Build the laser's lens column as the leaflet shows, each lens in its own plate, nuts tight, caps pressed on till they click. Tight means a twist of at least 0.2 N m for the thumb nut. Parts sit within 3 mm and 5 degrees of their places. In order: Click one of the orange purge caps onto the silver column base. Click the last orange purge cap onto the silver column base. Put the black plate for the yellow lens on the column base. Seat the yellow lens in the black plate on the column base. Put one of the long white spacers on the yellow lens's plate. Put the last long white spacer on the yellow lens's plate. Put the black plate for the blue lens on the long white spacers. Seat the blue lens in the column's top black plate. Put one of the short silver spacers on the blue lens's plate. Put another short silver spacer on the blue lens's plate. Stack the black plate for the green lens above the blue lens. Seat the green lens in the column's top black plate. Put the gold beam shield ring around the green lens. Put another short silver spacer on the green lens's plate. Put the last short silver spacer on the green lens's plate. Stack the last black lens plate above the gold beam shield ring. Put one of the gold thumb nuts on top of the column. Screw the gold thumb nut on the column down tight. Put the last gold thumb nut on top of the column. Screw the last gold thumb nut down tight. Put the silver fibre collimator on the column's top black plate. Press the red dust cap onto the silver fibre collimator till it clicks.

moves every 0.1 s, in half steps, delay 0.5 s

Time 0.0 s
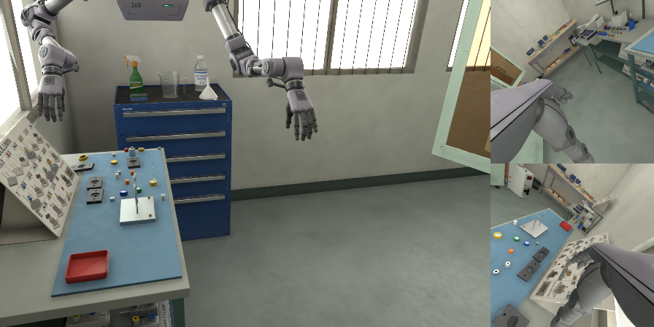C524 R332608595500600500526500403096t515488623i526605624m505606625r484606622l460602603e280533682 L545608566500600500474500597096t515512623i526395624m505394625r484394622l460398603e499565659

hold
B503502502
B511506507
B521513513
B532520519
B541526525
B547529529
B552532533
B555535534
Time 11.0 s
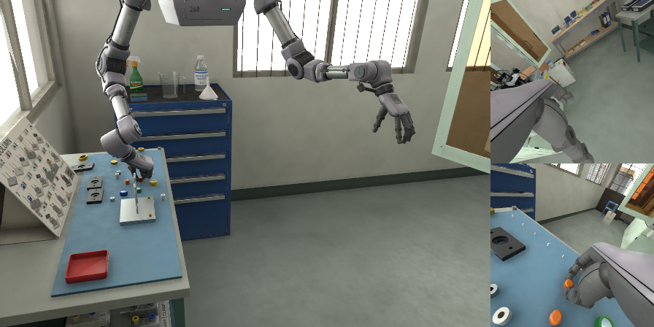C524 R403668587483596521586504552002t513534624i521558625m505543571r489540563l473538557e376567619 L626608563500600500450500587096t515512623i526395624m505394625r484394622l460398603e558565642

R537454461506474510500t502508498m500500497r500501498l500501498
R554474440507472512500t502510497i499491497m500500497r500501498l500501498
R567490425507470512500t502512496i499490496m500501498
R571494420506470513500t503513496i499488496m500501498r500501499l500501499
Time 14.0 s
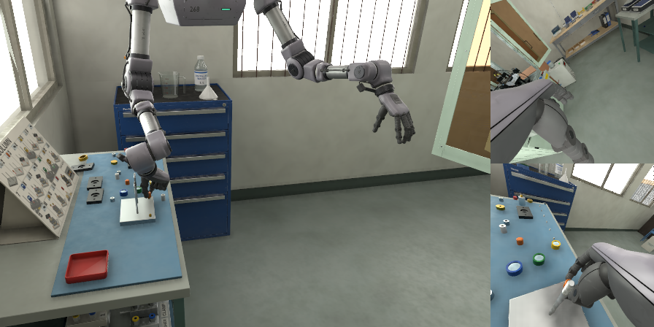C524 R421663548475596510548504587004t515533624i521559625m505545563r488543556l472540552e409577586 L626608563500600500450500587096t515512623i526395624m505394625r484394622l460398603e558565642

Rt502510497i499488496
R501500502t502511497i499487495r500500499l500500499
hold
hold
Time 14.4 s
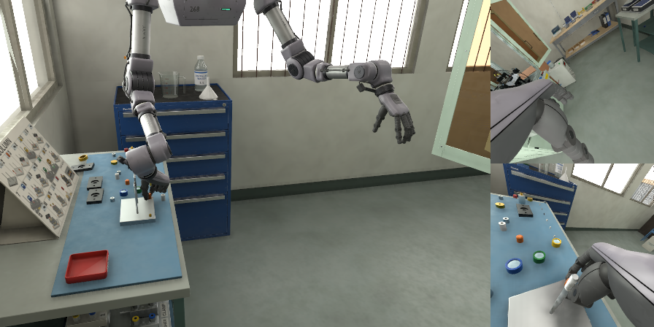C524 R421665548475596510548504587003t516534624i522559625m505545563r488543556l472540552e410577585 L626608563500600500450500587096t515512623i526395624m505394625r484394622l460398603e558565642

Rt502512496
hold
hold
R500498504501500509500t502514495i499486494
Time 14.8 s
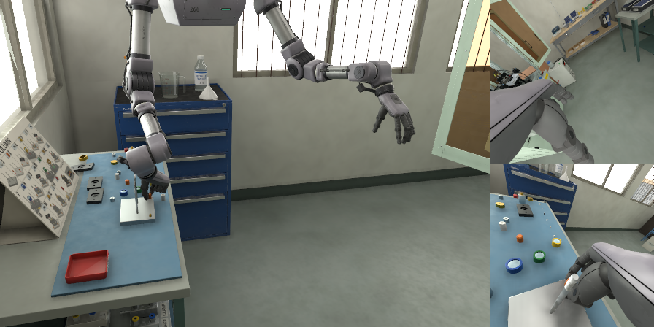C524 R421665548475596510548504587002t516534624i521558625m505545563r488543556l472540551e410577586 L626608563500600500450500587096t515512623i526395624m505394625r484394622l460398603e558565642

R499496506500500519500t502515495i499485494
R499496506t502513496i499488495
Rt503515495i499487495
R498500504501500502500i499486495
R499500503t504516495
hold
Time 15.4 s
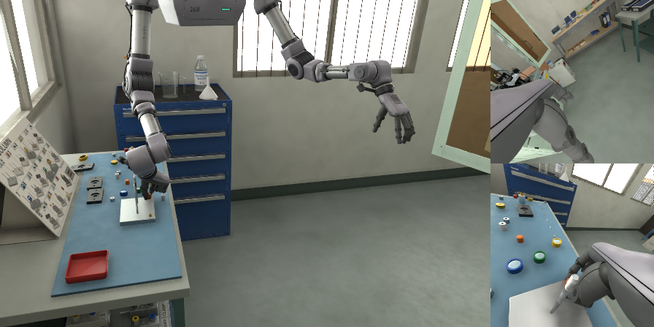C524 R421665548471595510548506587002t515534624i521557625m505545563r488543556l472540551e412577586 L626608563500600500450500587096t515512623i526395624m505394625r484394622l460398603e558565642

hold
hold
hold
hold
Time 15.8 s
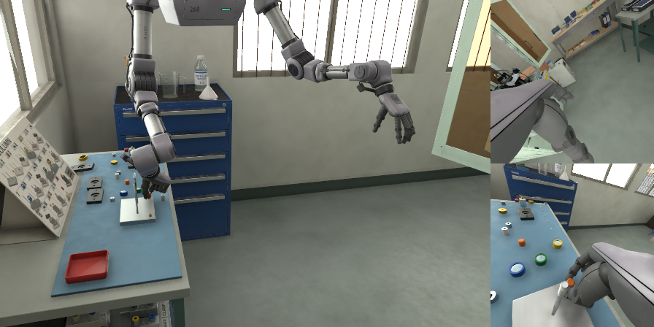C524 R421664548467594510548508587002t514534624i521557625m505545563r488543556l472540551e412577586 L626608563500600500450500587096t515512623i526395624m505394625r484394622l460398603e558565642

R499496503
R499490503
R498488504
R498490501t504509497i499492496m500500499r500501500
R499498498t504506499i500495498
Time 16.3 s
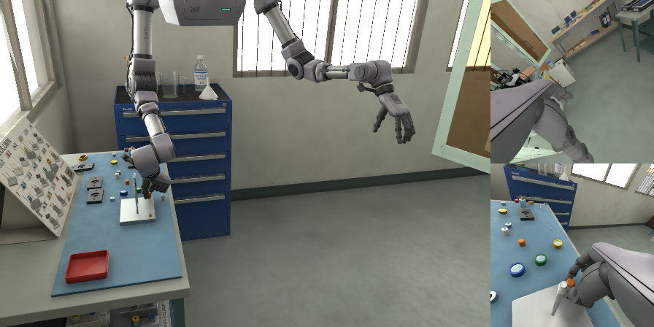C524 R421664548467594510548508587002t514534624i521557625m505545563r488543556l472540551e412577586 L626608563500600500450500587096t515512623i526395624m505394625r484394622l460398603e558565642

R499506498m500500501
R500510500t502506499m500500501r500499501l500500501
R502512499t501506498
R502512499
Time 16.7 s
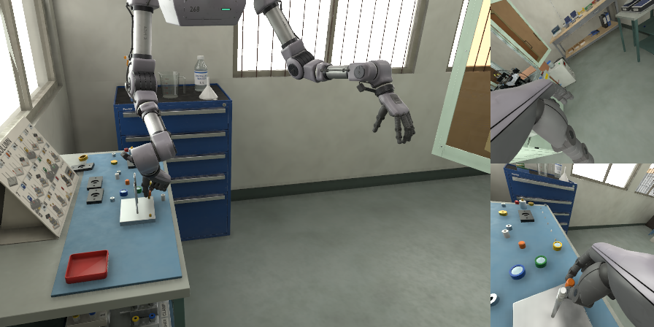C524 R420662549467594510548508587002t514535624i521557625m505545563r488543556l472540551e411578588 L626608563500600500450500587096t515512623i526395624m505394625r484394622l460398603e558565642

R502510499t500507498i499493498
hold
hold
hold
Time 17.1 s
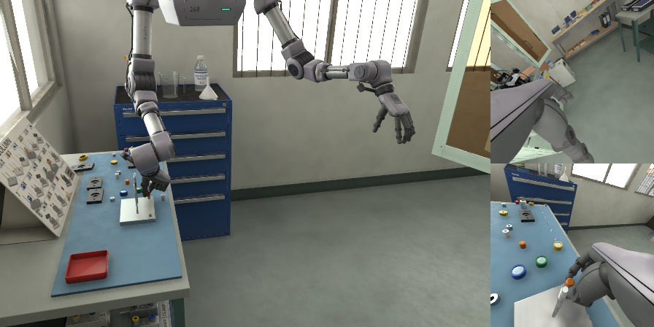C524 R420663549466594510548508587003t517534624i521559625m505545563r488543556l472540551e412577587 L626608563500600500450500587096t515512623i526395624m505394625r484394622l460398603e558565642

hold
hold
Rt501504499i500497499
Rt500501500i500499500
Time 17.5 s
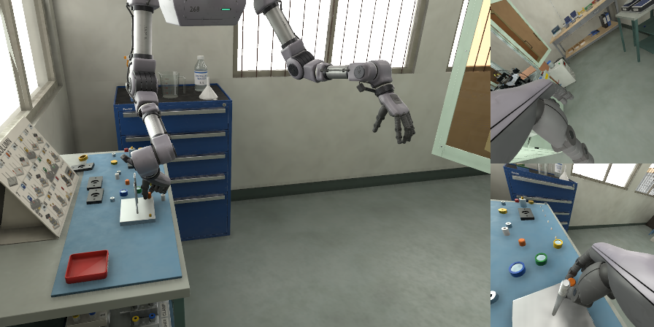C524 R420665548466594510548508587002t516534624i521556625m505545563r488542556l472540552e413577586 L626608563500600500450500587096t515512623i526395624m505394625r484394622l460398603e558565642

Rt500499500i500501500
Ri500501500
Rt500499500i500501500
Ri500502500
Rt500496500i500504500
hold
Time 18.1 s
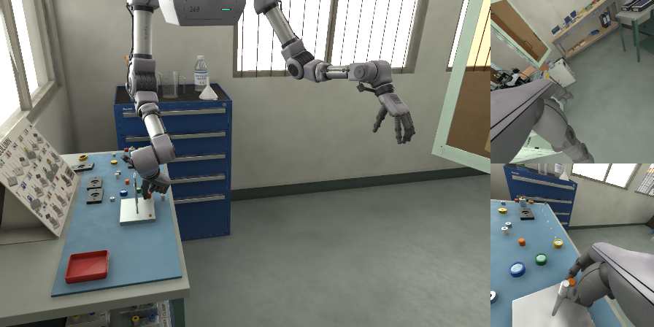C524 R420665548466594510548508587003t516533624i521557625m505545563r488542556l472540552e413577586 L626608563500600500450500587096t515512623i526395624m505394625r484394622l460398603e558565642

Rt500496499i500503500
Rt500499499i500503500m500499505r500499504l500498503
Rt499500500m500498507r500498506l501498505
Ri500502501m500498508r500498507l501498506
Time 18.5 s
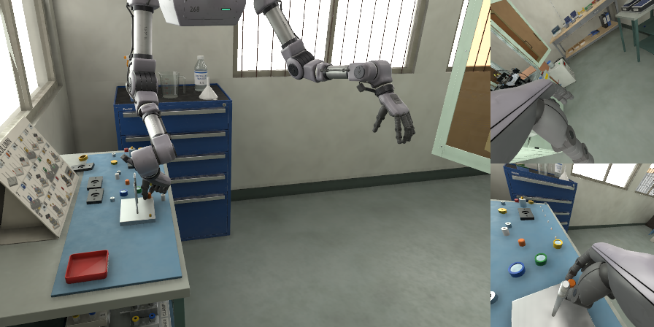C524 R420665549467594510548508587006t516531625i522559625m505545563r488542556l472540552e413577586 L626608563500600500450500587096t515512623i526395624m505394625r484394622l460398603e558565642

Rm500500506r500499505l500499505
Ri500501500m500501504r500500504
hold
Rl500500501
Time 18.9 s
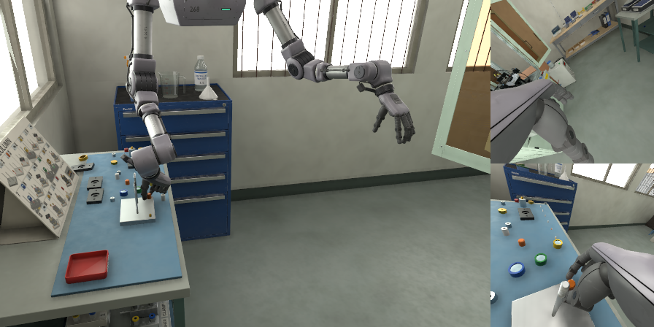C524 R420665549467594510548508587011t516528624i522562625m505544566r488542558l473539553e413577586 L626608563500600500450500587096t515512623i526395624m505394625r484394622l460398603e558565642

Rm500500501
R500494500
R500482500
R501474497
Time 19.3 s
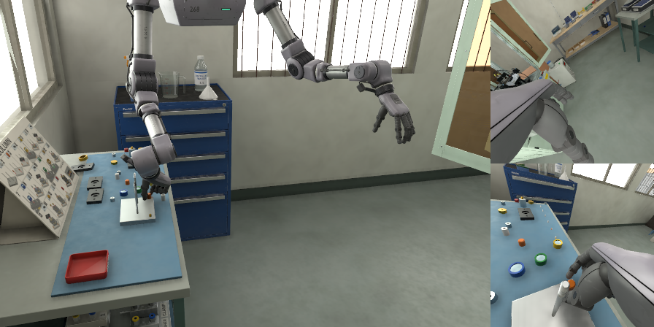C524 R420665549467594510548508587011t515528624i522564625m505544574r489540566l473538559e413577586 L626608563500600500450500587096t515512623i526395624m505394625r484394622l460398603e558565642

R506472494
R507480493
R504490495
hold
hold
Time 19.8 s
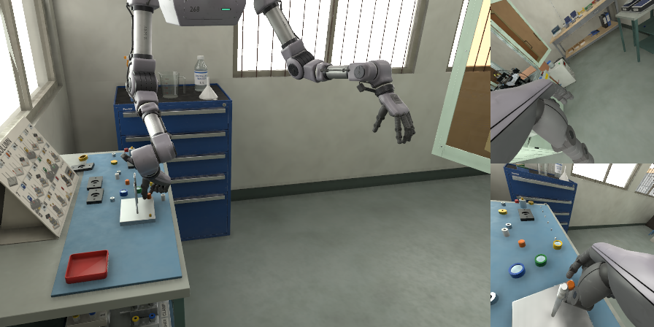C524 R421662548467594510548508587011t515528624i522564625m505544574r489540566l473538560e411578587 L626608563500600500450500587096t515512623i526395624m505394625r484394622l460398603e558565642

hold
hold
Rt500503500i500498500
Rt500505500i499496500
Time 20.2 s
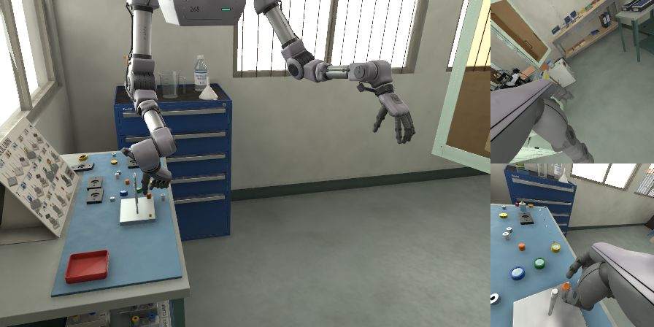C524 R421659547467594510548508587011t515528624i522564625m505544574r489540566l473538560e411578588 L626608563500600500450500587096t515512623i526395624m505394625r484394622l460398603e558565642

hold
Rt500504500i499496500
Rt500504500i499496500
Rt500504500i499496500
Rt500504500i499495500
Rt500504500i499495500
Rt500504500i499495500
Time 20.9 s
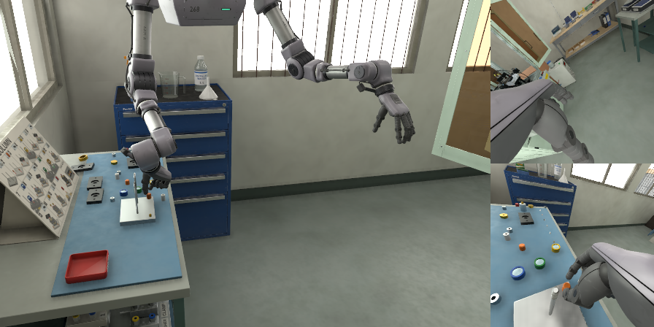C524 R421659547467594510548508587005t515532624i522561625m505544574r489540566l473538560e411578587 L626608563500600500450500587096t515512623i526395624m505394625r484394622l460398603e558565642

Rt500504500i499495500
Rt500505500
R501504502t501504499i500495498
R501506502t501511496i499488495m500500497r500500498l500500498
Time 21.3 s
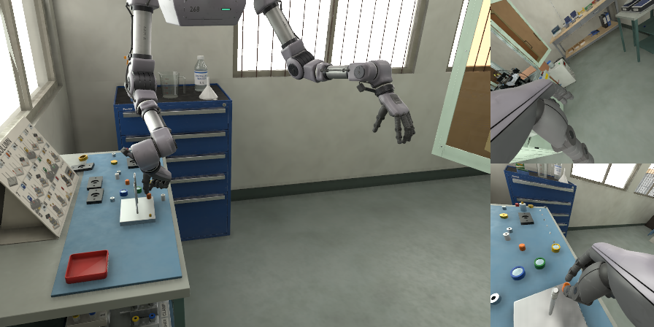C524 R421659547467594510548508587000t515537624i521555626m505544574r489540566l473538560e411578587 L626608563500600500450500587096t515512623i526395624m505394625r484394622l460398603e558565642

Rt502517493i498482492r500500497
Rt502518493i498482492m500500497l500500497
Rm500500497r500500497
Rm500500497r500500497l500500498
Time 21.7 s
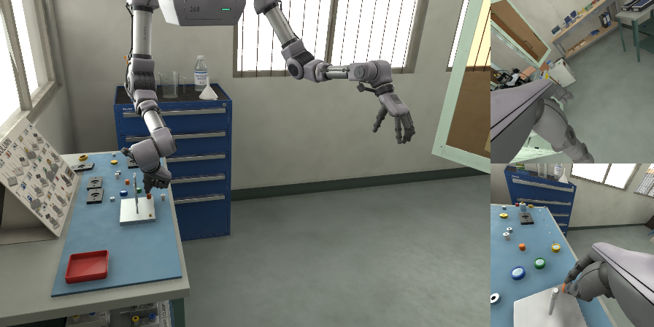C524 R421659547466594510548508587000t515541625i521551626m505544574r489540566l473538560e411578587 L626608563500600500450500587096t515512623i526395624m505394625r484394622l460398603e558565642

R500502500m500500497l500500498
R500506500m500500497r500500497l500500498
R500508500m500500497l500500498
R500508500m500500497r500501497l500501498
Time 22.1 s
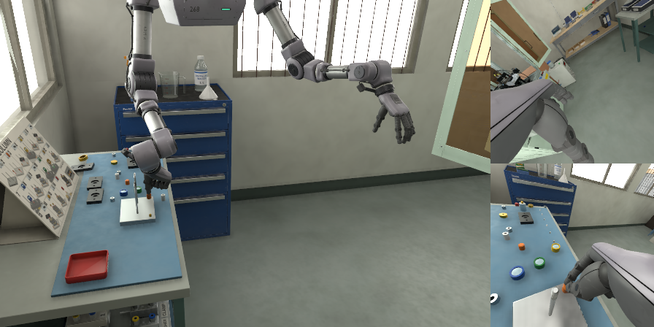C524 R422660548466594510548508587000t512543624i521549625m505544571r489540563l473538557e411578587 L626608563500600500450500587096t515512623i526395624m505394625r484394622l460398603e558565642

R500512500m500500497l500501498
R500514500r500501498l500501498
R500500500m500501498r500501498l500501498
hold
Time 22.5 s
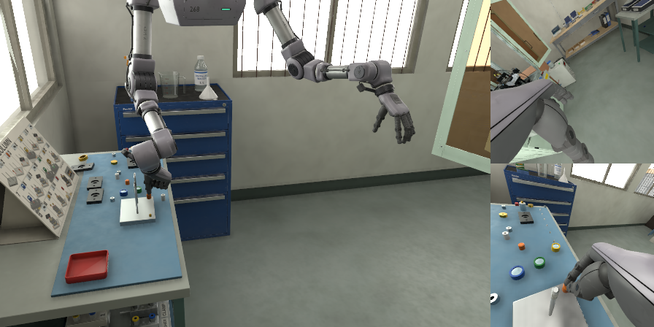C524 R422660548466594510548508587000t512544624i520548625m505544567r489541560l473538555e412577587 L626608563500600500450500587096t515512623i526395624m505394625r484394622l460398603e558565642

Rm500501499r500501499l500501499
hold
hold
hold
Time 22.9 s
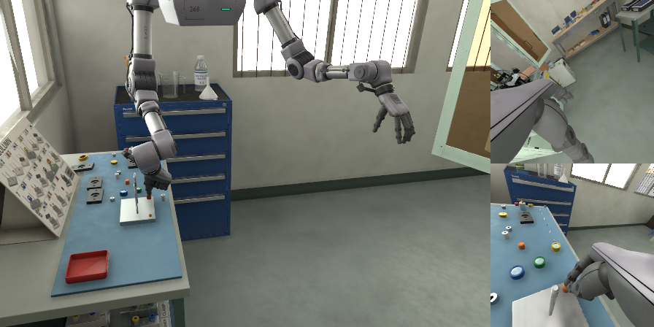C524 R422661548466594510548508587000t512543624i520548625m505544564r488542557l473539552e412577587 L626608563500600500450500587096t515512623i526395624m505394625r484394622l460398603e558565642

R500466500t505515494
R499434506498500497500t504509496i499491496m500500502r500499502l500500501
R493430535498504489500t504495500i501508501m500499507r500498506l500499504
R490448570498508482500t503484501i502518502m500499507r500497507l500500506
R484472595497510480500t503484501i502516500m500500506r500499506l501498507
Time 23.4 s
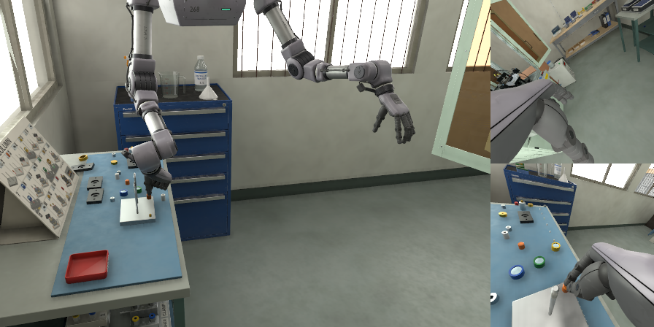C524 R422661548467594510548508587000t512544623i520548625m505545563r488543556l472540551e412577587 L626608563500600500450500587096t515512623i526395624m505394625r484394622l460398603e558565642

R473492604496510479500i501513500m500500506r500500506
R450512593496512479500t500494500r500500504
R426524574496512479500
R409532555494510480500
